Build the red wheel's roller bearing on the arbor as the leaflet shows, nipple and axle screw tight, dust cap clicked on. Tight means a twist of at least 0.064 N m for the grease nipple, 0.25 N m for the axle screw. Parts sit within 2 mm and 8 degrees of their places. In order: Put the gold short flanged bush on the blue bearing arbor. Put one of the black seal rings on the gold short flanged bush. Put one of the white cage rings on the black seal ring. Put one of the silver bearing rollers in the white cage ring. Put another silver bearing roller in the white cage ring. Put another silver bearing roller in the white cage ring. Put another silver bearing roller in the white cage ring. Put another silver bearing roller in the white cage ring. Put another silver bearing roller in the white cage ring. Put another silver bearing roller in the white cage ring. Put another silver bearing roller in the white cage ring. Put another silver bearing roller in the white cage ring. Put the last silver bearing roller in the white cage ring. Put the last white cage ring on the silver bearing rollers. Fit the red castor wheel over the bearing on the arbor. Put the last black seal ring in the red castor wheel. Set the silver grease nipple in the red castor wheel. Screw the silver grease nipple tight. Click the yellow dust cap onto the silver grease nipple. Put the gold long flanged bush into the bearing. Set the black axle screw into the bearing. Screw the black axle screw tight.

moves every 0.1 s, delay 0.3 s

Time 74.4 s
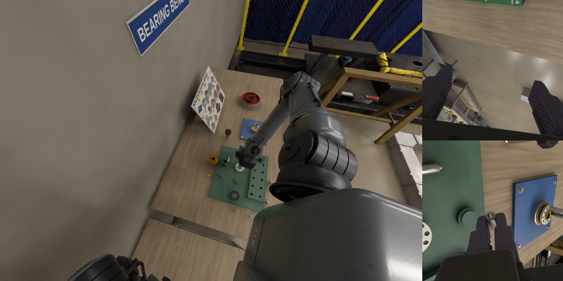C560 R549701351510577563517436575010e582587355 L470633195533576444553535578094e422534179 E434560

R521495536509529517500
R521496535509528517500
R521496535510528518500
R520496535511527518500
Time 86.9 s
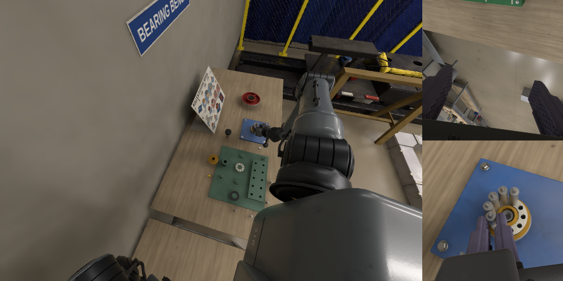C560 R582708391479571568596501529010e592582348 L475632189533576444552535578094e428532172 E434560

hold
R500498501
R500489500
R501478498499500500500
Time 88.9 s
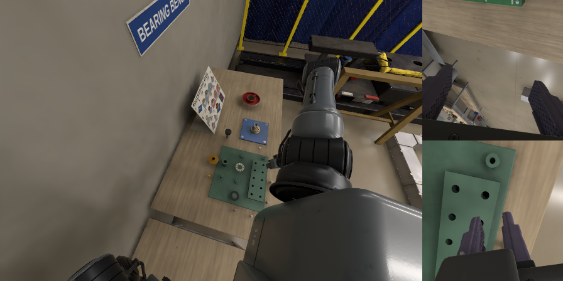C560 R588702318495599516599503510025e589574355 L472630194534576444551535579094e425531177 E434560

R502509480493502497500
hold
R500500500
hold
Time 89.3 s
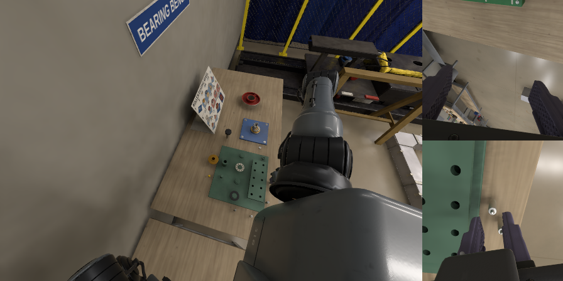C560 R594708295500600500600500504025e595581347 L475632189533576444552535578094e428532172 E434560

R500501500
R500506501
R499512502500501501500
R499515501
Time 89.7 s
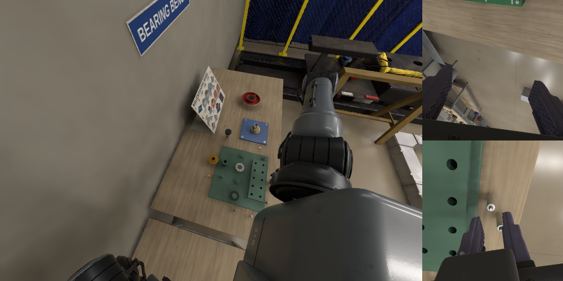C560 R594708295500600500600500505025e595581347 L475632189533576444552535578094e428532172 E434560

R500515501
R501512501
R501509500
R500505500
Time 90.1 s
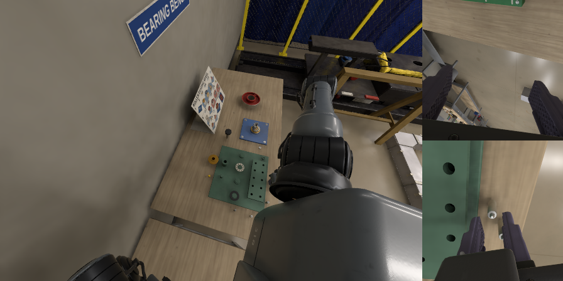C560 R594715295499600500600501504025e596586345 L475632189533576444552535578094e428532172 E434560

hold
hold
R500500500
R500500500500500500475
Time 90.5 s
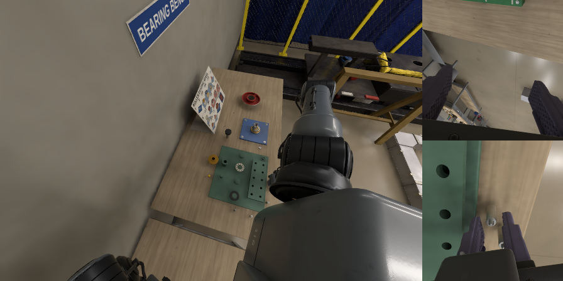C560 R591715301500600500600500504025e593586350 L472630194534576444551535579094e425531177 E434560

R500500500
hold
hold
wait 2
R500499500
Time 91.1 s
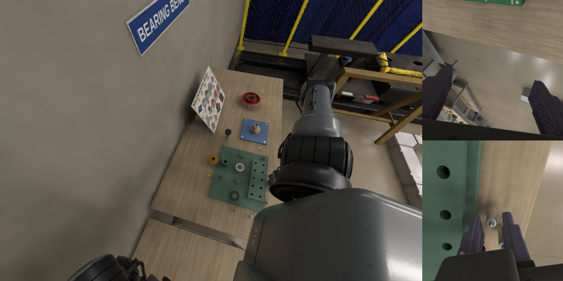C560 R594717295500600500600500504011e597587344 L475632189533576444552535578094e428532172 E434560

R500492500
R500484502500499500500
R500478514500495500500
R500474528500491500500
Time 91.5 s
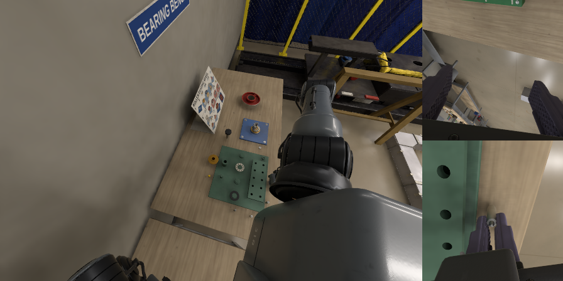C560 R594714295500600500600500504011e596586345 L475632189533576444552535578094e428532172 E434560

R500477542500489500500
R499482551500488500500
R499486556500488500500
R499488557500488500500
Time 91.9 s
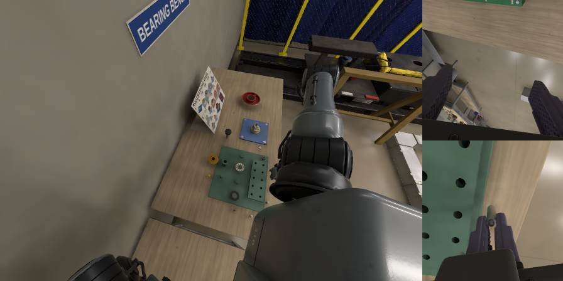C560 R591704313500600500599500516011e587571356 L472630194534576444551535579094e425531177 E434560

R499490557500488500500
R499490557500489500500
R499491557500489500500
R499492557500489499500e488487502
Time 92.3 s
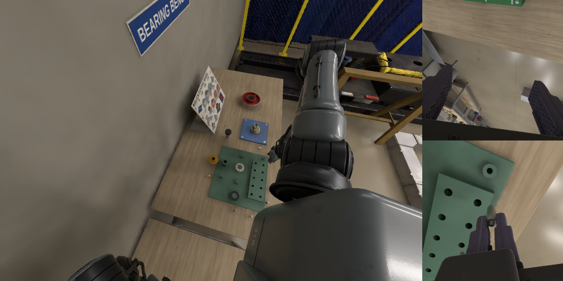C560 R594700332499600500594501533011e584558353 L475632189533576444552535578094e428532172 E434560

R499492557500489500500e490493502
R499493557500489500500e497495500
R499494557501489500500
R499495557501488500500
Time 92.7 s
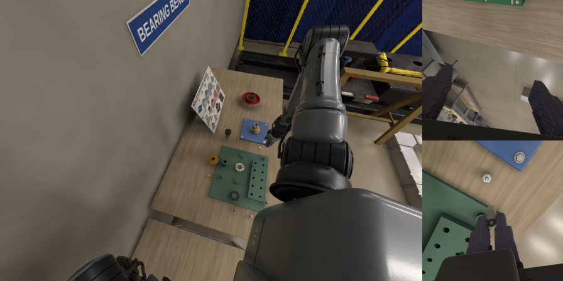C560 R593696357500600500587501549011e580552353 L475632189533576444552535578094e428532172 E434560

R499496557500487500500
R499498556500488500500
R499506545501489500500
R499515531501490500500
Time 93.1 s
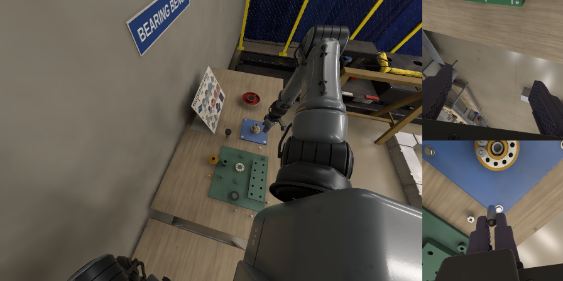C560 R593694382499600500577501564011e581554353 L475632189533576444552535578094e428532172 E434560

R500523515
R501525504
R500517500
R500506500
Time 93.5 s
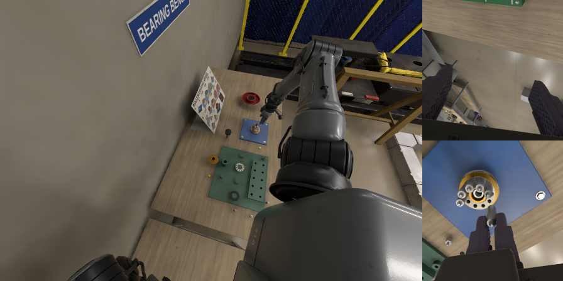C560 R592699397499600500567501574011e585566353 L475632189533576444552535578094e428532172 E434560

hold
hold
R498502499
R496504500
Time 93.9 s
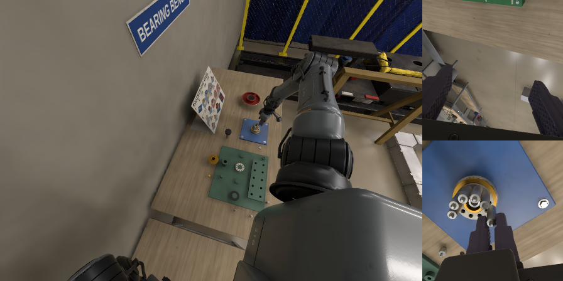C560 R589702403499600500567500574011e583569358 L472630194534576444551535579094e425531177 E434560

R497504500
R498504500
R499505500
R500506500
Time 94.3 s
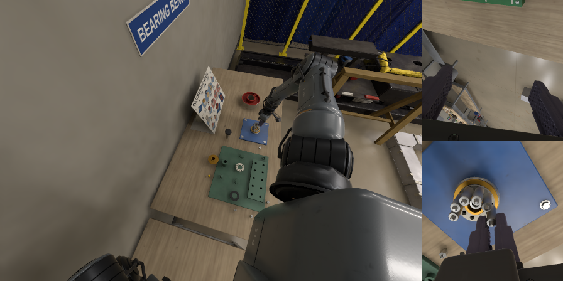C560 R592705397499600500568500574011e587572352 L475632189533576444552535578094e428532172 E434560

hold
hold
R500501499499500499514
hold
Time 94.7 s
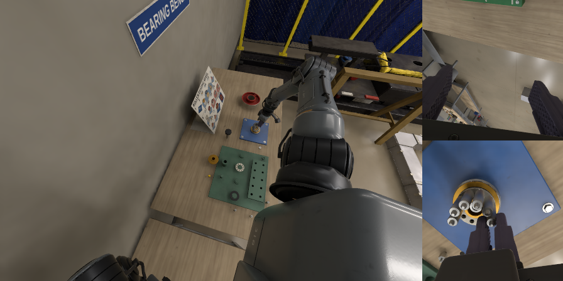C560 R591707397499600500568500574011e588574351 L475632189533576444552535578094e428532172 E434560

R500501499500500500500
hold
R500500500
hold
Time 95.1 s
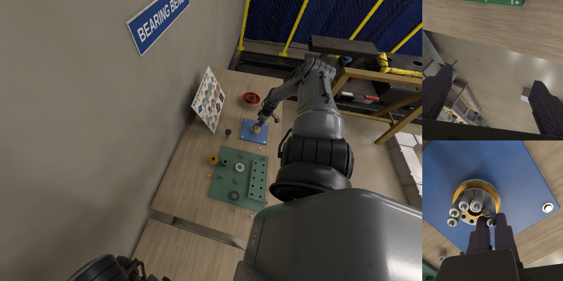C560 R591707397500600500568500574025e588574351 L475632189533576444552535578094e428532172 E434560

R500497501
R500486500
R500476495
R501476477
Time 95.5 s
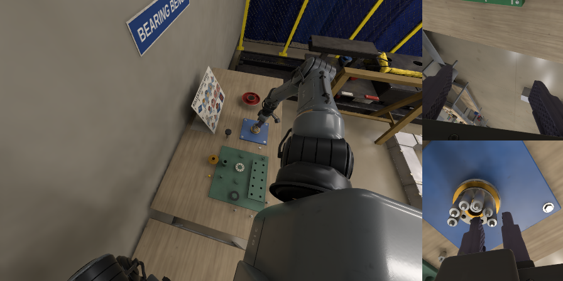C560 R591707397500600500568500574025e587574352 L475632189533576444552535578094e428532172 E434560

R503484454500501500500
R504492442500502500500e486471502
R504496442e489481501
R504499442499501501500e495490500
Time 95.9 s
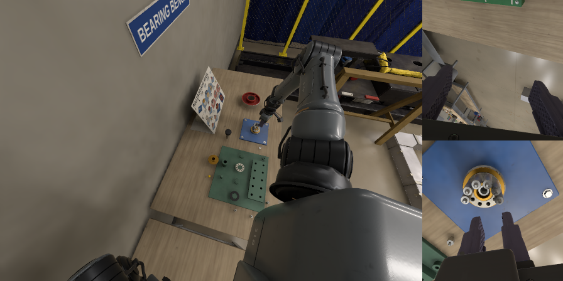C560 R592697383500600500568500573025e582559353 L475632189533576444552535578094e428532172 E434560

R504502442499502501500e498496500
R504504442
R503504442500501500500
R504505441
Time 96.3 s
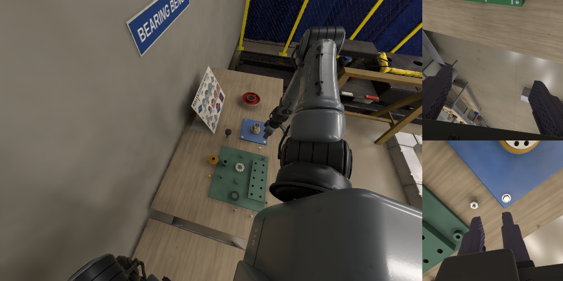C560 R594697361500600500570500571025e579553354 L475632189533576444552535578094e428532172 E434560

R504506441500501500500
R503506442
R503507442500501500500
R503508443499502500500
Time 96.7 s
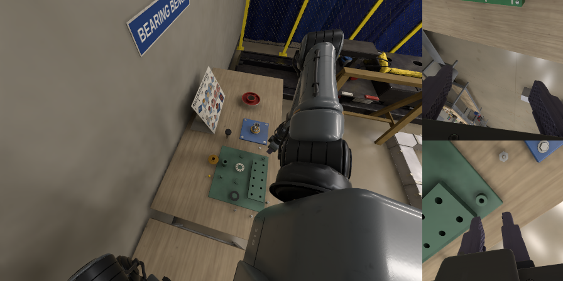C560 R592701339500600500571500570025e578559358 L472634193533576444552535578094e424534177 E434560

R504508442
R504510442500501500500
R503512444
R503513452500502500500
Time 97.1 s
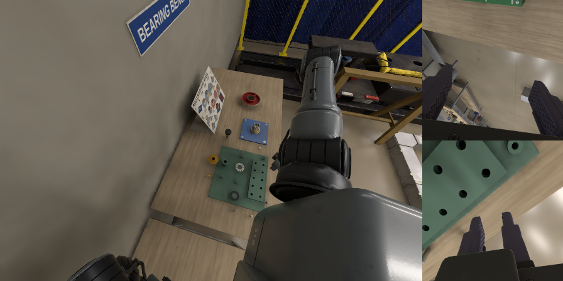C560 R594705311500600500572500569025e586571356 L472634194533576444552535578094e424534177 E434560

R502513465
R502508481
R501502494
hold
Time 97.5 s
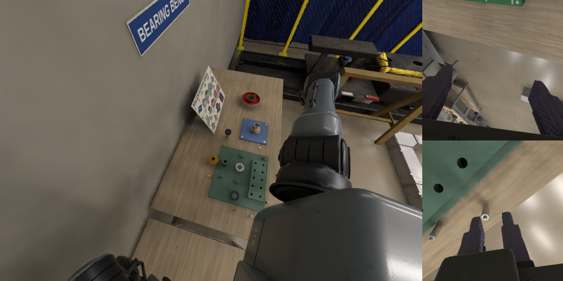C560 R595710292500600500575500566025e596586348 L470633195532576444553535577094e422534180 E434560

hold
R499507500
R499514501
R499516500
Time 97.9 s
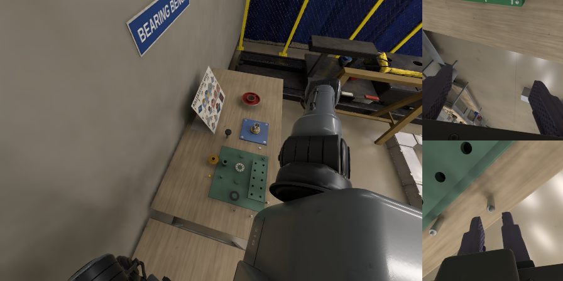C560 R595711291500600500574500567025e597588348 L472634193533576444552535578094e424534177 E434560

R500514501
R499511501
R499508500
R500504500
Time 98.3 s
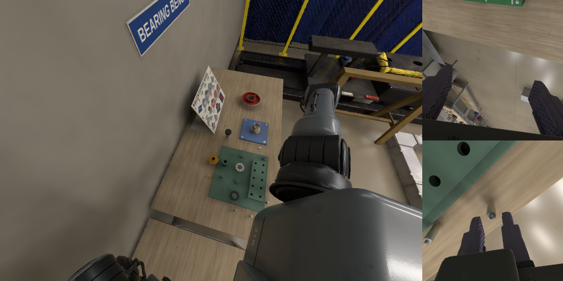C560 R595717292500600500575500566025e598591345 L470633195532576444553535577094e422534179 E434560

hold
R500500500
hold
R500500500500500500475
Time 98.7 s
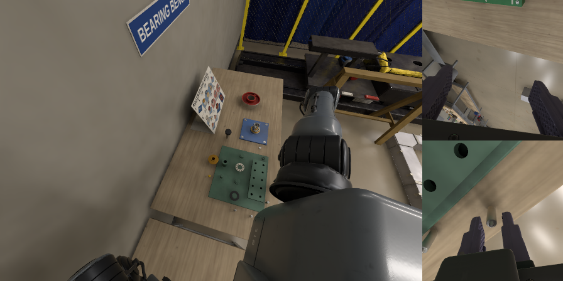C560 R595718292500600500575500566025e599592345 L470633195532576444553535577094e422534179 E434560

hold
hold
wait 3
R500499500
R500491500
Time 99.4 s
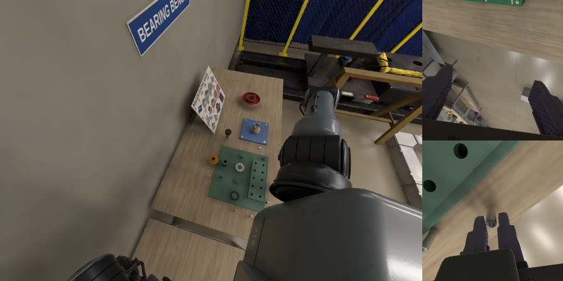C560 R595719292500600500574500567011e598593345 L472634193533576444552535578094e424534177 E434560

R500483504500501500500
R499479523500503500500
R498479541500505500500
R497481552500506500500
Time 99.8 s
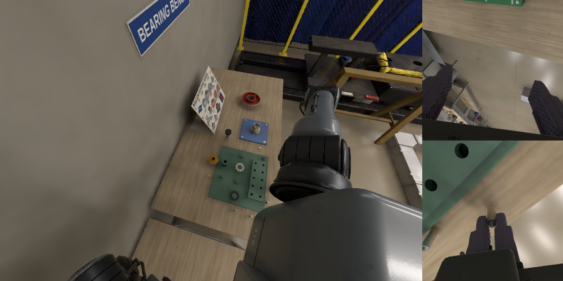C560 R595715292500600500575500566011e598589346 L470633195532576444553535577094e422534179 E434560

R497484555500506500500
R497486556500505500500
R497487557500505500500
R497489558500505500500
